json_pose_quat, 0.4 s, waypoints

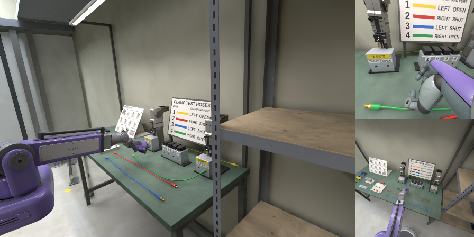R 657 295 77, 19 53 -82, 95 -30 3, 11, tips 17 26 104, 17 69 105, 6 36 87, -9 31 78, -18 32 70. Base. Camera 223 -861 586, 53 82 -24, 83 -55 -6
{"arm": {"position": [0.657, 0.295, 0.077], "rotation": [0.163, -0.766, -0.571, -0.247], "gripper": 0.011, "thumb": [0.017, 0.026, 0.104], "index": [0.017, 0.069, 0.105], "middle": [0.006, 0.036, 0.087], "ring": [-0.009, 0.031, 0.078], "little": [-0.018, 0.032, 0.070]}, "base": [0.000, 0.000, 0.000]}

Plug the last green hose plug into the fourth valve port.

{"arm": {"position": [0.634, 0.388, 0.028], "rotation": [0.135, -0.699, -0.689, -0.135], "middle": [0.006, 0.037, 0.087], "ring": [-0.009, 0.031, 0.077], "little": [-0.018, 0.033, 0.071]}}
